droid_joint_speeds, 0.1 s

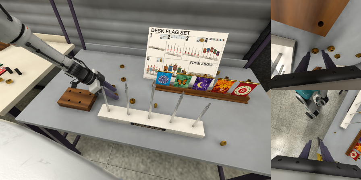R joints 135 81 -99 122 -64 115 -73, 300 -361 338, 0 1 -100, 87 50 0, 38. L joints -64 134 7 94 36 18 58, 508 329 22, 39 -42 -82, 73 68 0, 51. Torso joints 350. Base. Head 25 48. Camera 142 33 557, 61 28 -74, 42 -91 0

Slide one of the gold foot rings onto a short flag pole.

[0.00, 0.00, 0.00, 0.00, 0.00, 0.00, 0.00, 0.70, -0.05, -0.01, 0.03, -0.03, 0.00, 0.00, -0.02, 0.60, 0.000, 0.000, 0.000, 0.00, 0.00, 0.00]
